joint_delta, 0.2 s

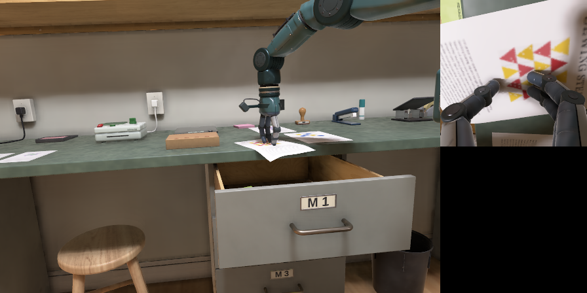R joints -38 7 71 49 0 60 22, 555 322 200, 0 0 -100, 99 16 0, 30, tips 0 -23 121, 10 22 123, -10 22 123. Torso joints 655. Camera -228 532 336, 98 -8 -18, -9 -99 -5

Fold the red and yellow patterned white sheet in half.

R501498498502500502491509t500497500i500507501m500506501
